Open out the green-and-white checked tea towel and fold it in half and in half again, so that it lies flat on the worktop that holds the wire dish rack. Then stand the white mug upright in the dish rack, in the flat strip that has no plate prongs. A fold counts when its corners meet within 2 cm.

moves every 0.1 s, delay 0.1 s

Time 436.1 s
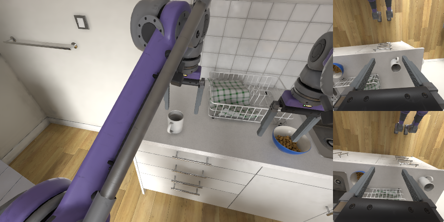C543 R581591320505600503402504518080e548556230 L510582345502600496403503523080e468559261

hold
R500496500 L500496500e500496500
R500488501e500488500 L500488501e499487499
R501480502501500500500e499479499 L501479502501500500500e498477498
R501476503e499475499 L501476503e497472497
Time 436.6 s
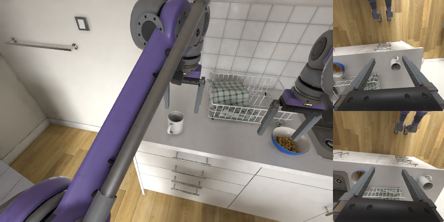C543 R581590321505600504402504518080e548557231 L510581346502600496403503523080e468560262

R500476502e499475499 L500477502e497472497
R500481500e498477498 L500481500e495473495
R500489498499500500500e498480495 L500489498499500500500e494476493
R499499497 L499499497
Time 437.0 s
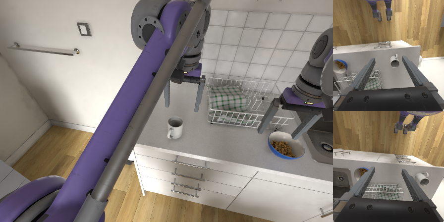C543 R581590321505600504402504518080e547556231 L510581346502600497403502523080e467558260

hold
hold
hold
hold
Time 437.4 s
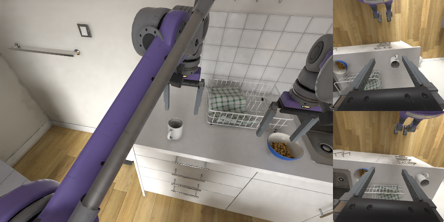C543 R581592320505600503402504518080e547555229 L510584346502600496403503523080e466556258

L503508510501498500500
L506518517503496500493
L508527521506494500500
R500499498 L509533524508493500488
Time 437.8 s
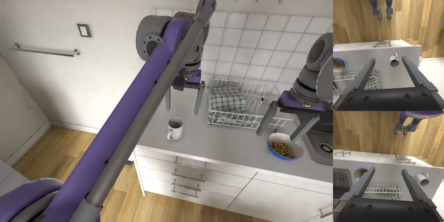C543 R581592321504600503402504518080e547555229 L511588350502600499402502519080e466556259

L510538529510492501500
L510540532510491501494
L509539532510490500500
L508537530510490500495
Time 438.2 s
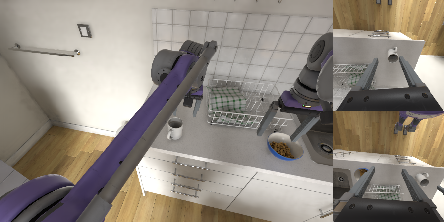C543 R581592321505600503402504518080e547555229 L515605362500599513400499507062e467556260

L507535528510491500500
L506535527510491500495
L505534526510491500500
L504532524510491501494
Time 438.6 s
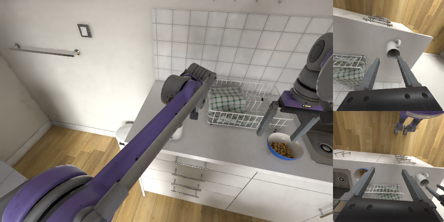C543 R581592321505600503402504518080e547555230 L518620373497596527400499492052e470557264

L504530522510490501500
L504529521510490500496
L504528520510491500500
L503527518508493500500
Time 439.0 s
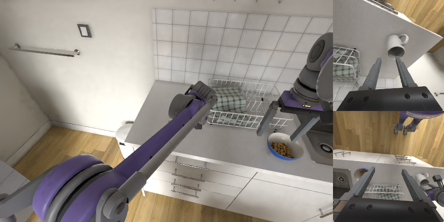C543 R581592321505600503402504518080e547555230 L519634382491591540403500478042e474559270

L502526516505496500500
L501525515
L498524514
L496522512
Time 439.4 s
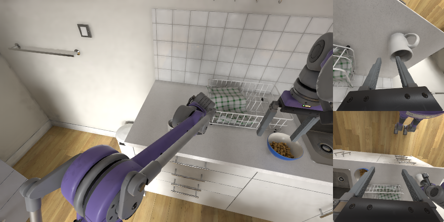C543 R581592321505600503402504518080e547555229 L520645388488588545404501472042e478562276

L494519510
L494516508
L496512506
L497508504
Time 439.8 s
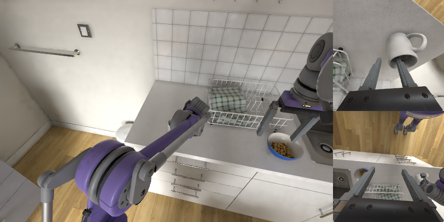C543 R581592321505600503402504518080e547555229 L517653392488588545404501473042e480565281

hold
hold
L500500500
hold
L500500500500500500493
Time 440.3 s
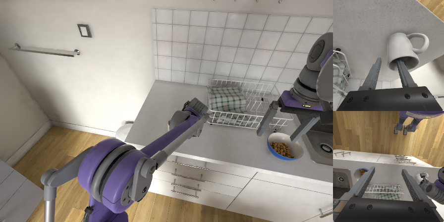C543 R581592321505600503402504518080e547555230 L517654393488588545404501473042e480566283

hold
hold
L500500500500500500493
hold
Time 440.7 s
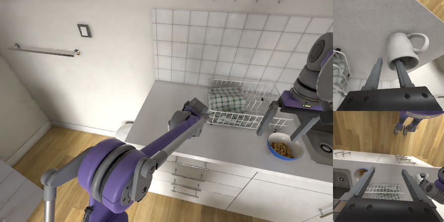C543 R581592321505600503402504518080e547555230 L517654393488588545404501473029e480566282

L500500500500500500493
hold
L500500500500500500493
hold
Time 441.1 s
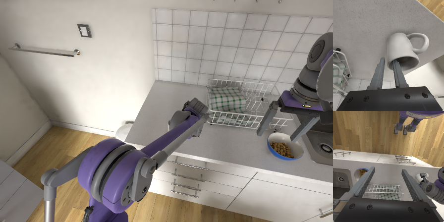C543 R581592321505600503402504518080e547555230 L517654393488588545404501473015e480566282

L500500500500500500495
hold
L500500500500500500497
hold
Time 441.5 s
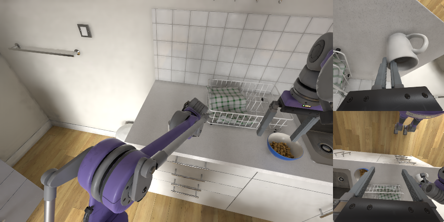C543 R581592321505600503402504518080e547555230 L517654393488588545404501473008e480566282

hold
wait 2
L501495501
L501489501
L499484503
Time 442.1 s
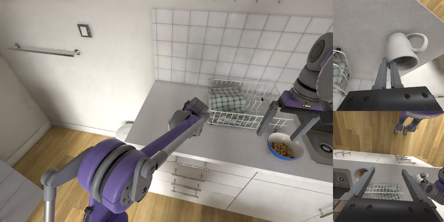C543 R581592321505600503402504518080e547555229 L517653393488589545404501473008e480566282

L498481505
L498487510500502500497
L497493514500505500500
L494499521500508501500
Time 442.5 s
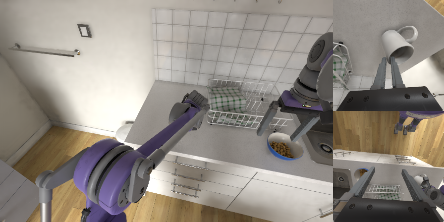C543 R581592321505600503402504518080e547555230 L516647396489589545404502474012e479565282

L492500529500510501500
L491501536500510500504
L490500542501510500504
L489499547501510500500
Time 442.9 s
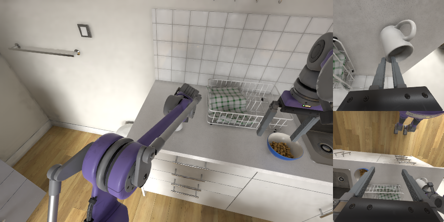C543 R581592321505600503402504518080e547555230 L513647410495589546401501488016e479568288

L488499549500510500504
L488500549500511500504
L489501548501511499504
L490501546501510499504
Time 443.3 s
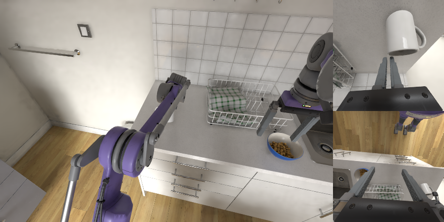C543 R581592321505600503402504518080e547555229 L507647432503589546400501504004e479578301

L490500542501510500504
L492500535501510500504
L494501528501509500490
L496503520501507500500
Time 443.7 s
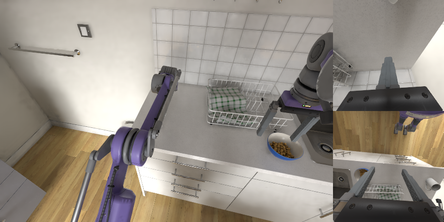C543 R581592321505600503402504518080e547555229 L503647449510589545402501519000e477594315

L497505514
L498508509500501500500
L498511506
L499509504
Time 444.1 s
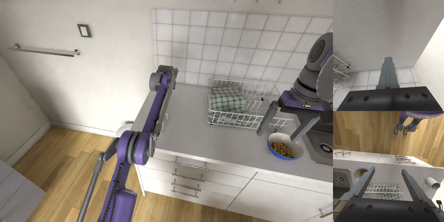C543 R581592321505600503402504518080e547555229 L502650454512589545403501524000e477606322

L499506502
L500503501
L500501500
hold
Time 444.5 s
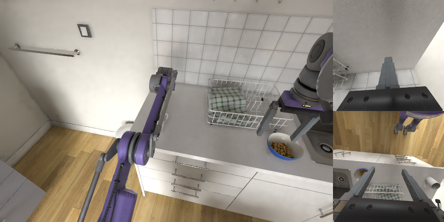C543 R581592321505600503402504518080e547555230 L501652455512589545403501524000e477608323

hold
L496493496500500500514
L492486491499500500513
L488480485498500500500
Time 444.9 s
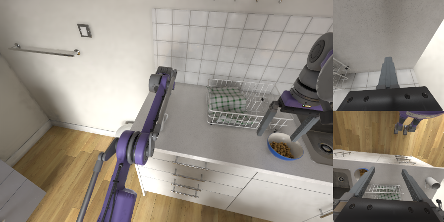C543 R581592321505600503402504518080e547555229 L500650454512589545403501524000e476606322

L485478480498500500516
L483479476498500501500
L481483473497500501514
L480490469496500501500
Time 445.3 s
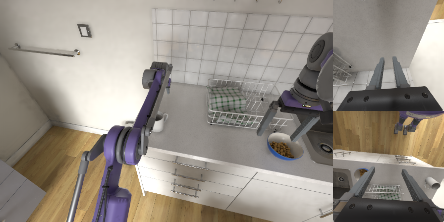C543 R581592321504600503402504518080e547555230 L494642445511590542403501524027e473592315

L480495465496500501500
L480497458496500501500
L479497452496500501504
L478498450496500501500
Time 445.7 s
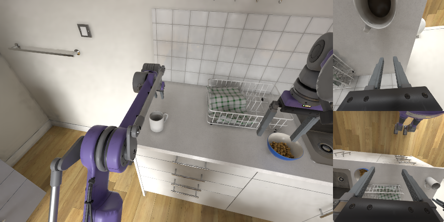C543 R581592321504600503402504518080e547555229 L485639429510592537403501524031e469576302

L478500452496500501500
L480501456496500501500
L483501460496500501504
L488500468496500501500
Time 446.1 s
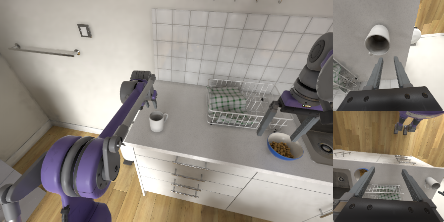C543 R581592321504600503402504518080e547555230 L477639409509594533403501524035e465565285

L491500477496500501500
L495503488496500500500
L498505497
L500510502
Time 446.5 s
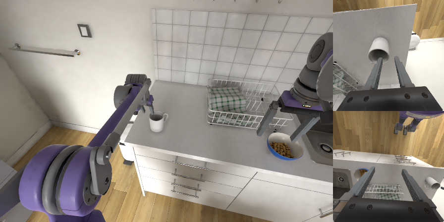C543 R581592321505600503402504518080e547555230 L474640400509596528403502524035e464561278

L500516503500500501504
L501522504
L502526506500500500500
L503526509500500500497
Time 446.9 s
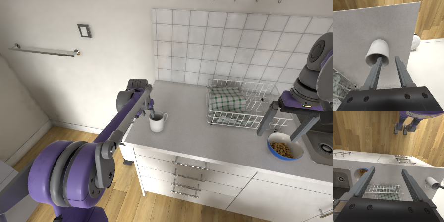C543 R581592321505600503402504518080e547555230 L474648402508596528403501524039e464562281

L503524511
L503519510
L502514508
L501507504
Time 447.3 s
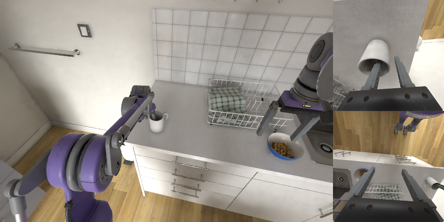C543 R581592321505600503402504518080e547555229 L475657406508596528403501524036e465566288

L500502501
hold
hold
L500500500
hold
hold
L500500500500500500464
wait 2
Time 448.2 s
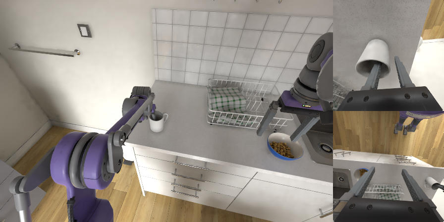C543 R581592321505600503402504518080e547555230 L475658407508596528403501524036e465567289

hold
hold
hold
hold
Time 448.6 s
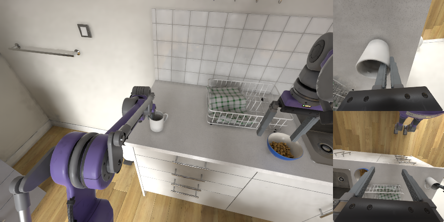C543 R581592321505600503402504518080e547555230 L475658407509596528403502523007e465567289

hold
L499499500
L499498500
L499496500
L500495500
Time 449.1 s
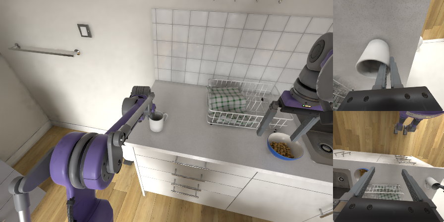C543 R581592321505600503402504518080e547555229 L475658406508596528403501524007e465567289

L500497500500500499500
hold
hold
L501498503
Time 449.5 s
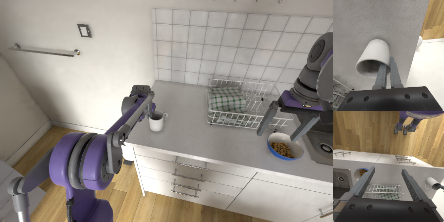C543 R581592321505600503402504518080e547555230 L475657407508596528403501524007e465567289

L502496507
L503496512
L503496516
L504497521
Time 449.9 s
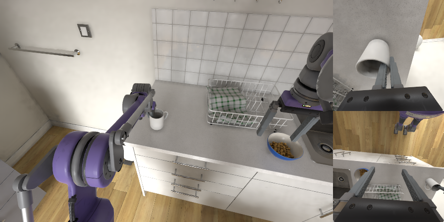C543 R581592321505600503402504518080e547555230 L476656410508596528403501524007e465568291

L505498525
L506499529
L507499532
L509499534
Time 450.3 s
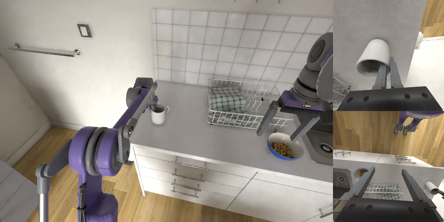C543 R581592321505600503402504518080e547555229 L477655420508596527403501524007e466574299

L509500535
L509499534
L508499531
L506498527
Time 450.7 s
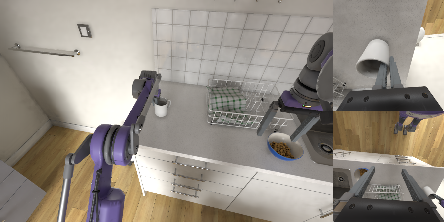C543 R581592321505600503402504518080e547555229 L481655435508596527403501524007e468587312

L505499522
L504500517
L503502512
L502503509
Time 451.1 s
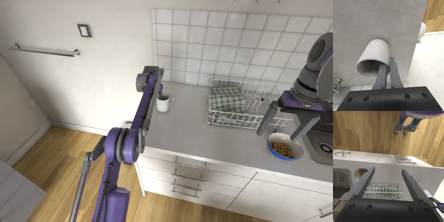C543 R581592321505600503402504518080e547555229 L483655445508596527403501524007e470601321

L501504506
L501504503
L501502502
hold
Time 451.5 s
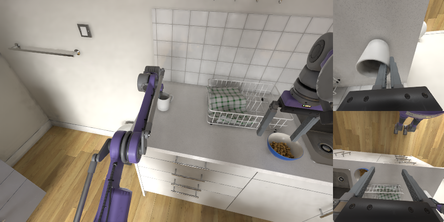C543 R581592321505600503402504518080e547555229 L484657448508596528403501524007e470608324

hold
hold
L500500499
L500502500
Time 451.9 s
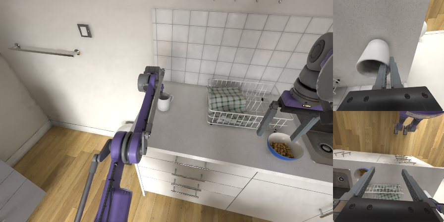C543 R581592321505600503402504518080e547555229 L484658449508596528403501524007e470609324

hold
hold
L500501500
hold
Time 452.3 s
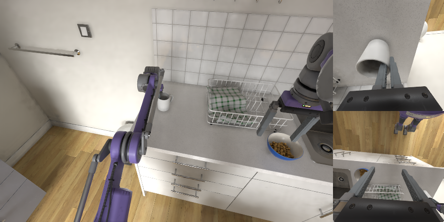C543 R581592321505600503402504518080e547555230 L484658449509596528403502524007e470609325

hold
L500502500500500501514
L500502500500500501510
hold
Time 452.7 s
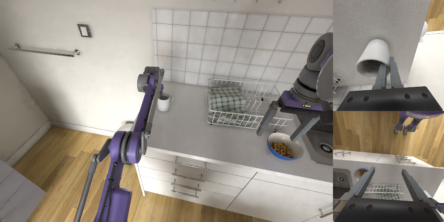C543 R581592321505600503402504518080e547555230 L484658449509596528403502523010e470609325

hold
L500499501500500500517
hold
hold
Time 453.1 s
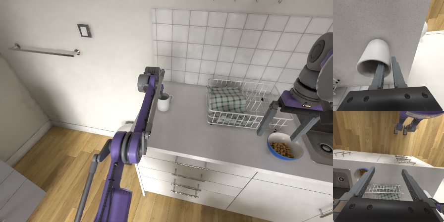C543 R581592321505600503402504518080e547555230 L484658449509596528403502523023e470609325

hold
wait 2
L500494499
L499488498
L499481496
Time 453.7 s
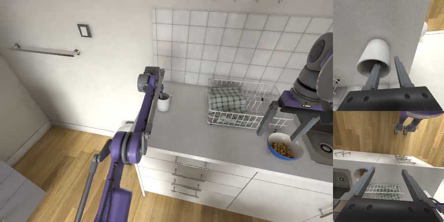C543 R581592321505600503402504518080e547555229 L484657449509596528403502523034e470610325

L499476494500500500504
L499473492
L498474491
L497477490500501500500
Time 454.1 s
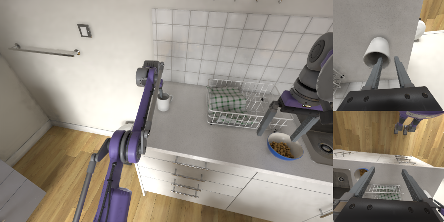C543 R581592321505600503402504518080e547555230 L483649447508596528403502523034e470606323

L497481489
L495484487501503500500
L493486485501505500500
L491486483501505499500
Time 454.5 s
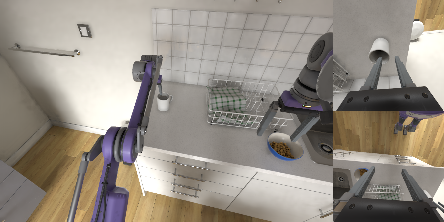C543 R581592321505600503402504518080e547555229 L482639441509596528403502526038e469595317

L489487481501505499506
L486487478501505499500
L484488476501505500504
L482489475502505500500
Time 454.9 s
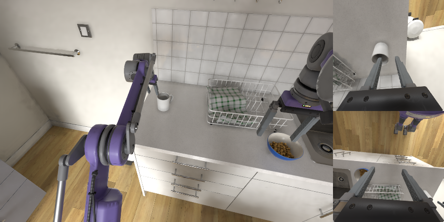C543 R581592321504600503402504518080e547555230 L478634434512595529405502532038e465581307

L480490474501505499500
L478490473501505499500
L475491472501505500503
L474492469501505500500
